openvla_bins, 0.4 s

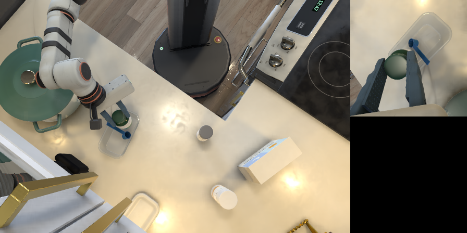R -181 13 798, 27 55 79, -84 54 -9, 37. Camera 936, 0 -16 -99

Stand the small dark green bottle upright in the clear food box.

128 132 152 128 128 128 74
